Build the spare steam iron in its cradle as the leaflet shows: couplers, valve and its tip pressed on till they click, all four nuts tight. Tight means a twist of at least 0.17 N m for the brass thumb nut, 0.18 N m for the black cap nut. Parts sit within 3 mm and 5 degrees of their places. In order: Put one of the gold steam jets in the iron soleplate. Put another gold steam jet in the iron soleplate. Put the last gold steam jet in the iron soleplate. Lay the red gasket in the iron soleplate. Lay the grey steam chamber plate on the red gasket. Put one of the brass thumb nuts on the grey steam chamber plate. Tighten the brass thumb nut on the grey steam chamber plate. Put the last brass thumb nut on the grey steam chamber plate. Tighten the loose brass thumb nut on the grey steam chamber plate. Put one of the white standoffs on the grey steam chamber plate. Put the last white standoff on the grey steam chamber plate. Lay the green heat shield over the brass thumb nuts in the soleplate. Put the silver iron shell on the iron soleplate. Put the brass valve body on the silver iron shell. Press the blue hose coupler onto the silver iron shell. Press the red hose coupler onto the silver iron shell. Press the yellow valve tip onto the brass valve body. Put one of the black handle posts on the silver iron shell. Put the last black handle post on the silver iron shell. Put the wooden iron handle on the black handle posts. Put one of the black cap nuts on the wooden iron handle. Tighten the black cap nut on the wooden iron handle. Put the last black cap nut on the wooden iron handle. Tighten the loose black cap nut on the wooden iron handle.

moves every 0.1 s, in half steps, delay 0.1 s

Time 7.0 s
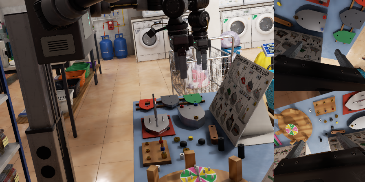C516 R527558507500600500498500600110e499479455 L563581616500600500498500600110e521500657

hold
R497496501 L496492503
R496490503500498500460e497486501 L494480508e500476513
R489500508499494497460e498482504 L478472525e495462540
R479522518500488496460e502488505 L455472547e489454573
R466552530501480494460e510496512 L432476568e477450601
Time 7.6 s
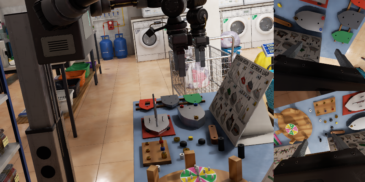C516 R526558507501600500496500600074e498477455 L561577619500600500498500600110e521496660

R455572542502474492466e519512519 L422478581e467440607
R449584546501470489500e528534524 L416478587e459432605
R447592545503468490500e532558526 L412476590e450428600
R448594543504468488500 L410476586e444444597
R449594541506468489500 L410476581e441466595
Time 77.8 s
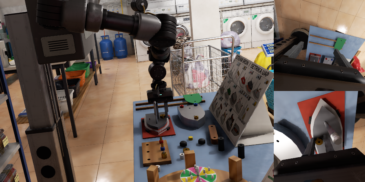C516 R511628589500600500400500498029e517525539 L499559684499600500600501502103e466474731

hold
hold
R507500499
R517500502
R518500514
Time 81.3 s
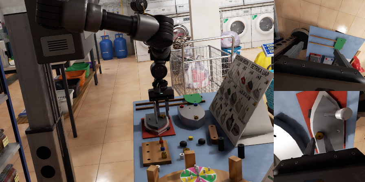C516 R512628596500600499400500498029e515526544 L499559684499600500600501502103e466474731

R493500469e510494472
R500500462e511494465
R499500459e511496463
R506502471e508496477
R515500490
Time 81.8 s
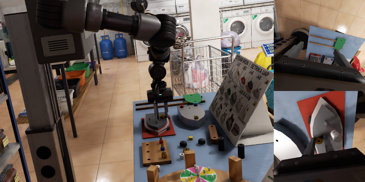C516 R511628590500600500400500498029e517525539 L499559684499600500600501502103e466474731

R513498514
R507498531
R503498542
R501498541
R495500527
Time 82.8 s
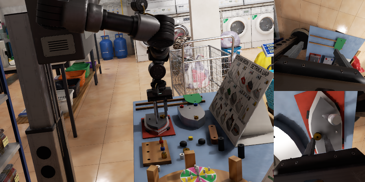C516 R511628594500600500400500498029e516526542 L499559684499600500600501502103e466474731

R506500471
R515500490
R515500515
R507500531
R504498540
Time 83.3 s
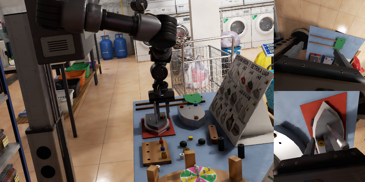C516 R512628588500600500400500498030e517526538 L499559684499600500600501502103e466474731

R503498538
R496498525e494494524
R485498510
R486498488
R492500471
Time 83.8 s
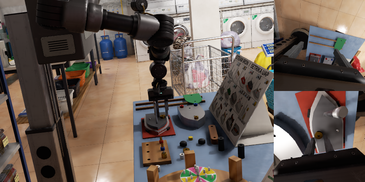C516 R511628595500600500400500498029e515526545 L499559684499600500600501502103e466474731

R499500459
R499500454
R505500469
R515500485499500502500
R513500509
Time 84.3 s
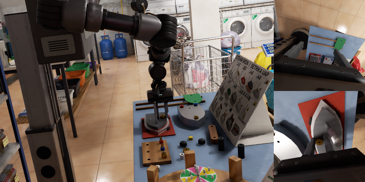C516 R511628588500600500400500498029e517525538 L499559684499600500600501502103e466474731

R506500528
R503500542
R504500545
R499500527
R495500504
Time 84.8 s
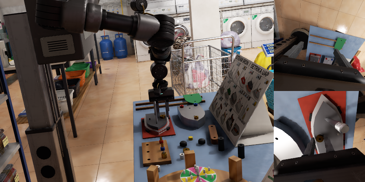C516 R512628593499600499400499498029e516526543 L499559684499600500600501502103e466474731

R494500486
R495500479
hold
R500500496
hold
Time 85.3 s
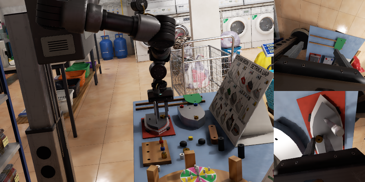C516 R511628592500600500400500498029e516526541 L499559684499600500600501502103e466474731

R500500500
hold
R501500498500486500503
R501500498500460500500
R500500500500440500500e501492503
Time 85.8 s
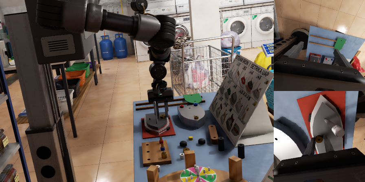C516 R511628592500600500400500496029e516526541 L499559684499600500600501502103e466474731

R500500500500432500500
R500498500500446500500
R500498500500470500500
hold
hold
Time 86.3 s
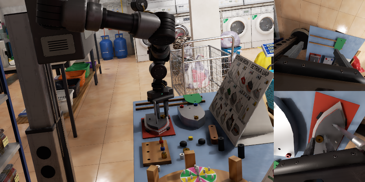C516 R511628592500600500412500453032e517524542 L499559684499600500600501502103e466474731

R500500500500502500482
hold
hold
hold
R502500501500508500500
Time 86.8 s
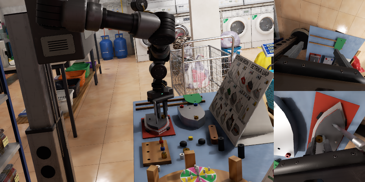C516 R511628592500600500412500453023e517524542 L499559684499600500600501502103e466474731

R502500501500526500500
R502500501500540500500
R503500499501546498500
R503500499501540498500
R501500498500530500500
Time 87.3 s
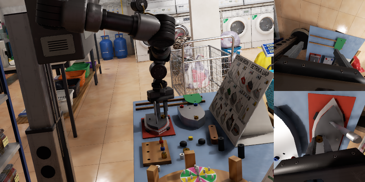C516 R511628592500600500404500473022e516526541 L499559684499600500600501502103e466474731

R500500500500522500500
R500500500500518500500
R500500500500496500500
hold
hold
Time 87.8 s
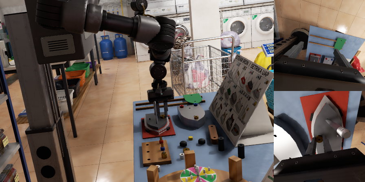C516 R511628592500600500401500488022e516527540 L499559684499600500600501502103e466474731

hold
hold
R500500500500500500515
R500500500500500500512
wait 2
R500496500
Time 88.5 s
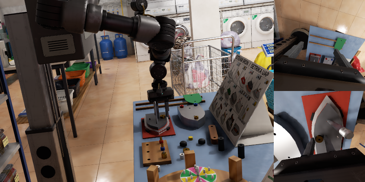C516 R511628592500600500401500485034e516527540 L499559684499600500600501502103e466474731

R500482500
R500460500
R499428497
R500402491
R508394477e526422468
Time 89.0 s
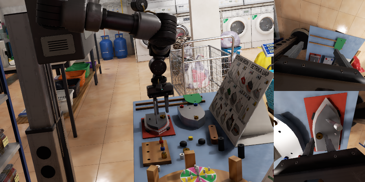C516 R511621592500600500401500485034e518523539 L499559684499600500600501502103e466474731

R519400460500502500509e525414461
R532422438e523422435
R543446419499504502500e518444419
R548474401499504502500e511468397
R548494392500506500500e505486396
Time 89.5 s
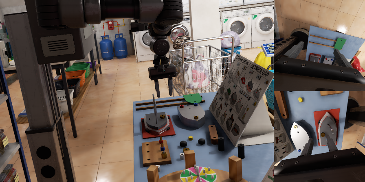C516 R517599581500600500401500487043e523505526 L499559684499600500600501502103e466474731

R543512387500506500500e498498393
R534526387500506500500e491510396
R524540390500506500500e485520400
R515554390e479530406
R508562398500504500500e477532415
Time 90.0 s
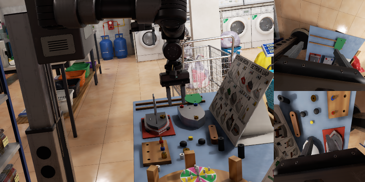C516 R526603554500600500400500492043e522505500 L499559684499600500600501502103e466474731

R505568401500506500500
R501570403500506500500
R499568407500506500500
R498564418
R499554436500504500500
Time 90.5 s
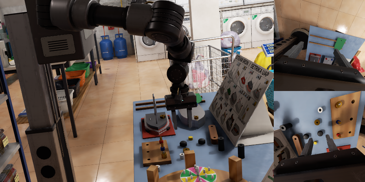C516 R527619529500600500400500496043e515514481 L499559684499600500600501502103e466474731

R502542462
R501530485
hold
R500506500
hold
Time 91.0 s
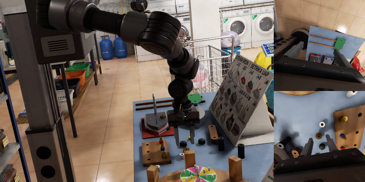C516 R527629520499600500400499498043e511520476 L499559684499600500600501502103e466474731

R500500500
hold
R502504501
R502512501
R501524503
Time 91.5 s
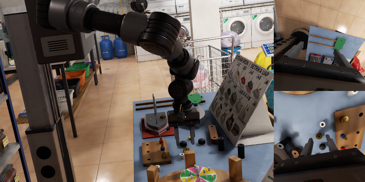C516 R527629520500600500400500498043e511520476 L499559684499600500600501502103e466474731

R501534503
R502534501
R502526501
R502514501
R500506500e503498506
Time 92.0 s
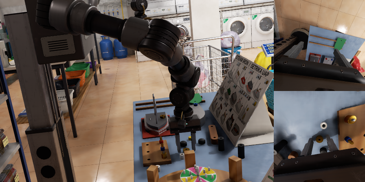C516 R527636521499600500400499498043e511525478 L499559684499600500600501502103e466474731

hold
R500498500498500499477
hold
R500500500
hold
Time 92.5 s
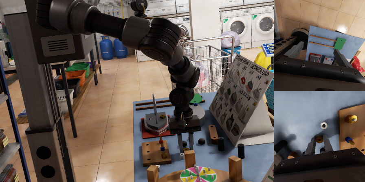C516 R527637521500600499400500498023e511525479 L499559684499600500600501502103e466474731

R500500500501500498496
hold
R500500500502500501496
hold
hold
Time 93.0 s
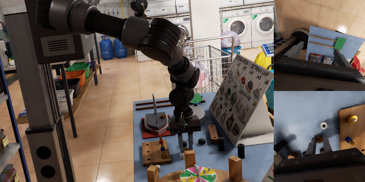C516 R527637521500600500400500498023e511525479 L499559684499600500600501502103e466474731

R500498500
R500484500
R498464504
R494436515
R490416528
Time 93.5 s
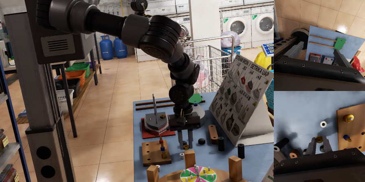C516 R527632521500600500400500498023e511523478 L499559684499600500600501502103e466474731

R478412551
R465422574e528456542
R456438592
R454448600
R453454602
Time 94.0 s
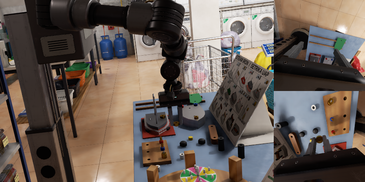C516 R520613537500600500400500498023e516512484 L499559684499600500600501502103e466474731

R453456602
R452456599
R451454598e519476602
R452452601e515456618
R452452604e508442626
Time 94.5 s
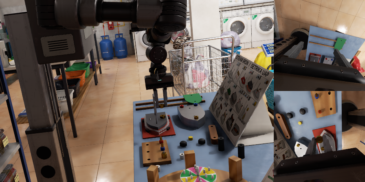C516 R509602562500600500400500498023e523509506 L499559684499600500600501502103e466474731

R453452602
R455454598
R462472586500502500500
R467494571
R476532551
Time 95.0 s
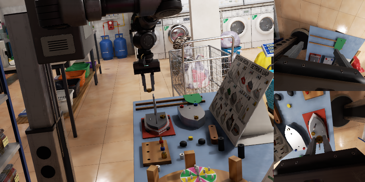C516 R499593586500600500400500498023e523499534 L499559684499600500600501502103e466474731

R484566530
R493596514
R500608504
R502606501
R501592498
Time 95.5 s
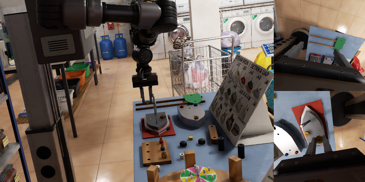C516 R496612592499600500400499499023e519513543 L499559684499600500600501502103e466474731

R500564500
R500540500
R500518500
hold
hold
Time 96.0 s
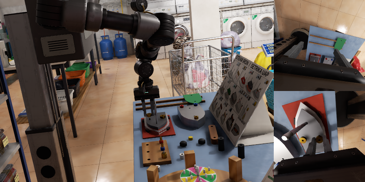C516 R496624592500600500400500498023e516524543 L499559684499600500600501502103e466474731

hold
R501500498500500500490
R502506496
R502510496
R502512496
R501510498
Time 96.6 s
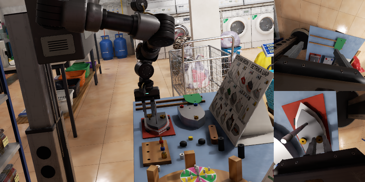C516 R497626591500600500400500499022e516525543 L499559684499600500600501502103e466474731

R500512500
R500510500
hold
R500500500
hold
hold
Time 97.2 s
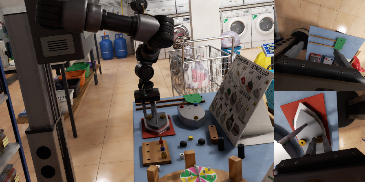C516 R496627591500600500400500498022e516526543 L499559684499600500600501502103e466474731

hold
hold
hold
R502500501500500500514
R502500501500500500507
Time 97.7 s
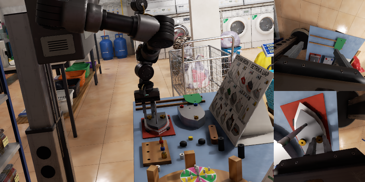C516 R496627591500600500400500498022e516526543 L499559684499600500600501502103e466474731

hold
hold
hold
hold
R496500507
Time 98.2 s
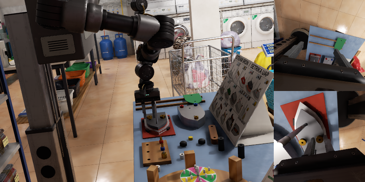C516 R497627591500600500400500498029e516526543 L499559684499600500600501502103e466474731

R492500520
R490500515
R492500494
R497500471
R496500460
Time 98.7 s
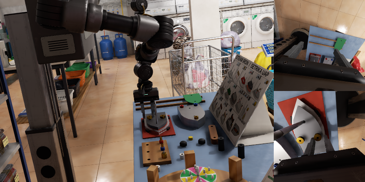C516 R496627593500600500400500499030e515527545 L499559685499600500600501502103e466474731

R501500464
R511500479
R518500500
R511500522
R502502535
